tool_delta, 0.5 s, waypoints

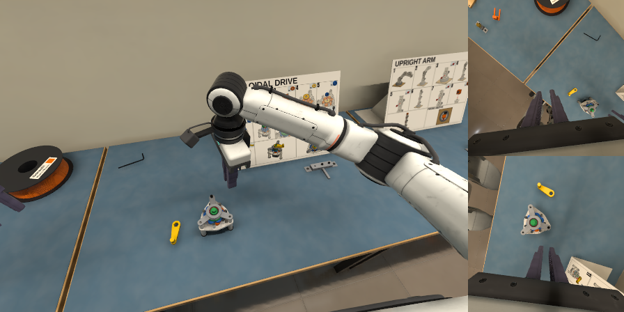R -11 443 310, 0 100 0, -38 0 93, 15. L -346 270 132, 0 100 0, 45 0 89, 21. Base. Head -9 48. Camera 575, 0 74 67, 100 0 0

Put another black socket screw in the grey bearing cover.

R363505521500501429500 L500500500 E499500
